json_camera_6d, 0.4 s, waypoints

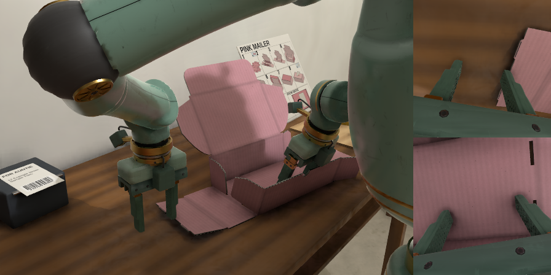R 194 89 951, -24 76 60, 74 -26 62, 89. L -91 144 779, 0 92 38, 79 -23 56, 56. Base. Camera 463, 0 -92 -38
{"right": {"position": [0.194, 0.089, 0.951], "rotation": [-0.633, -0.590, 0.501, 0.736, -0.259, 0.625], "gripper": 0.089}, "left": {"position": [-0.091, 0.144, 0.779], "rotation": [-0.608, -0.304, 0.733, 0.794, -0.234, 0.561], "gripper": 0.056}, "base": [0.000, 0.000, 0.000]}

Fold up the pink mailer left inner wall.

{"right": {"position": [0.195, 0.100, 0.956], "rotation": [-0.619, -0.585, 0.524, 0.753, -0.253, 0.607], "gripper": 0.090}, "left": {"position": [-0.093, 0.161, 0.786], "rotation": [-0.608, -0.303, 0.734, 0.794, -0.233, 0.562], "gripper": 0.056}, "base": [0.000, 0.000, 0.000]}
